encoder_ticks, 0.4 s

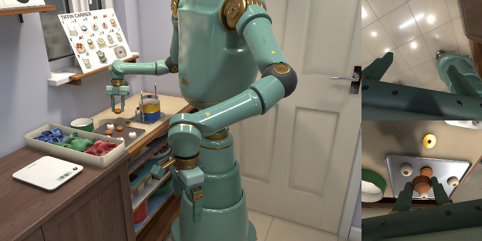R joints -2 22 17 91 74 -108 139, 349 -397 897, 16 26 -95, -87 49 -1, 38. L joints 20 62 -30 78 93 -91 30, 383 524 958, 0 0 -100, 0 -100 0, 110. Torso joints 508. Base. Camera 660 1142 1489, -36 -84 -40, -91 41 -3
2023,2296,2241,3089,2885,819,3632,38,2279,2753,1703,2932,3101,1011,2386,110,508,0,0,2048

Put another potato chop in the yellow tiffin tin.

1800,2351,2371,3239,3073,731,3483,35,2279,2754,1703,2934,3101,1010,2387,110,508,0,0,2048
